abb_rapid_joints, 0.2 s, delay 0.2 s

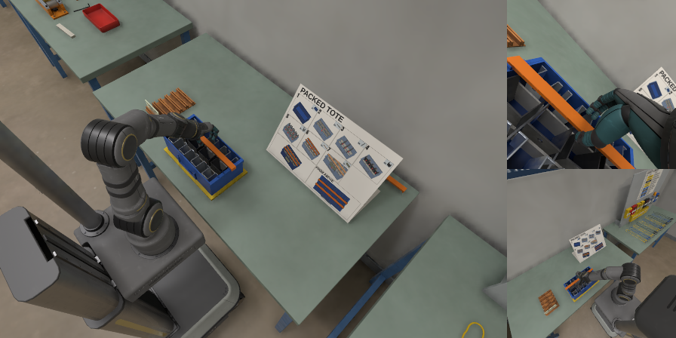R joints -29 3 5 136 -69 20 96, 399 173 118, 1 2 -100, 100 1 1, 34, tips 13 16 105, 18 62 106, 4 62 106. Torso joints 586. Base. Camera 61 -450 1031, 36 39 -85, 74 -67 0
MoveAbsJ [-28.9,2.9,4.9,136.0,-69.2,20.3,95.9], vmax, fine, tool0;
g_MoveTo 33.9;
Set_thumb [12.7,15.9,104.8];
Set_index [17.6,62.4,105.6];
Set_middle [3.6,62.3,105.5];
Set_torso [585.6];
Set_base [0.0,0.0,0.0];

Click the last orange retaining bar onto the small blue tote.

MoveAbsJ [-27.7,-4.2,3.6,134.5,-49.0,23.0,72.7], vmax, fine, tool0;
g_MoveTo 33.6;
Set_thumb [12.6,16.3,104.8];
Set_index [17.7,62.5,105.5];
Set_middle [3.7,62.4,105.5];
Set_base [0.0,-0.2,0.0];
